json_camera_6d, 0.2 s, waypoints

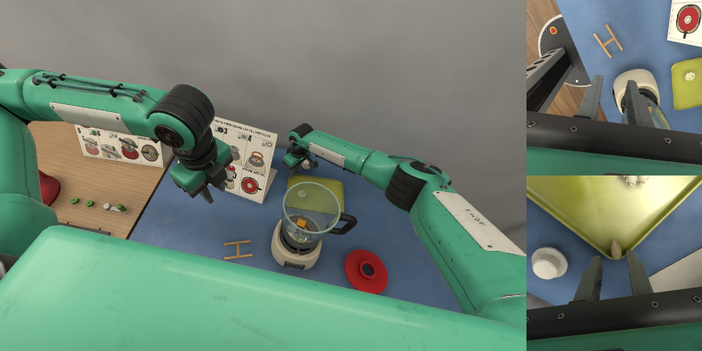R 135 -20 889, 0 57 82, -76 54 -38, 30. L -112 37 465, 2 58 82, 60 -66 45, 28. Base. Head 12 54. Camera 1569, 0 -58 -82
{"right": {"position": [0.135, -0.020, 0.889], "rotation": [0.654, 0.620, -0.434, -0.756, 0.535, -0.376], "gripper": 0.030}, "left": {"position": [-0.112, 0.037, 0.465], "rotation": [-0.801, -0.481, 0.357, 0.598, -0.659, 0.455], "gripper": 0.028}, "base": [0.000, 0.000, 0.000], "head": [0.201, 0.951]}

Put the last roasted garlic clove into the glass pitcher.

{"right": {"position": [0.134, -0.018, 0.891], "rotation": [0.654, 0.620, -0.433, -0.756, 0.535, -0.376], "gripper": 0.028}, "left": {"position": [-0.112, 0.037, 0.465], "rotation": [-0.801, -0.481, 0.356, 0.599, -0.659, 0.455], "gripper": 0.028}, "base": [0.000, 0.000, 0.000], "head": [0.204, 0.950]}
